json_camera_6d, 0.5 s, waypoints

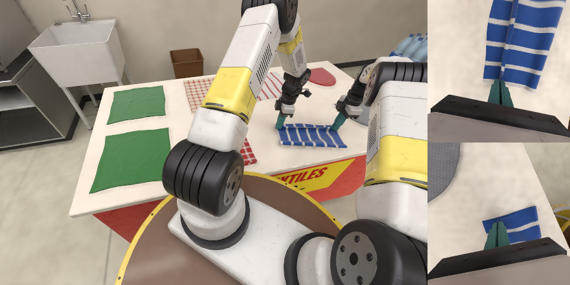R 590 -77 892, 0 67 75, -8 74 -66, 2. L 318 -84 900, 0 67 74, -8 74 -67, 2. Camera 650, 0 -66 -75
{"right": {"position": [0.590, -0.077, 0.892], "rotation": [0.997, 0.061, -0.055, -0.082, 0.744, -0.664], "gripper": 0.002}, "left": {"position": [0.318, -0.084, 0.900], "rotation": [0.996, 0.065, -0.055, -0.084, 0.740, -0.667], "gripper": 0.002}}

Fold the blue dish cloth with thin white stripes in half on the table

{"right": {"position": [0.592, -0.079, 0.907], "rotation": [0.997, 0.062, -0.055, -0.083, 0.743, -0.664], "gripper": 0.028}, "left": {"position": [0.320, -0.085, 0.916], "rotation": [0.996, 0.061, -0.060, -0.086, 0.744, -0.663], "gripper": 0.029}}
